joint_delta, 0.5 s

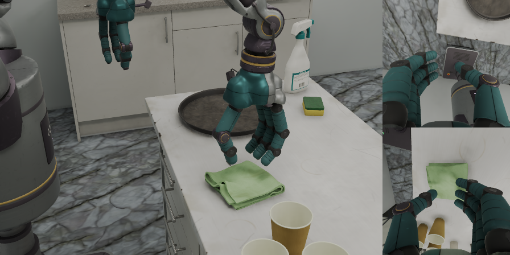R joints -2 44 -14 94 -17 46 -9, 682 -303 112, -10 -2 -99, 97 23 -10, 54, tips 0 -42 232, 37 40 235, 0 40 235, -37 40 235. L joints -6 13 -17 138 -33 30 118, 434 292 193, 0 0 -100, 15 -99 0, 52, tips 0 42 232, 37 -39 235, 0 -38 234, -37 -39 235. Torso joints 241. Camera 294 -1330 783, 20 86 -48, 97 -24 -3

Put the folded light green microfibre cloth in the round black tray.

R501573515359512597488501t500500500i500501500m500500500r500500500 L500499500501500500499499t500500500i500500500m500500500r500500500
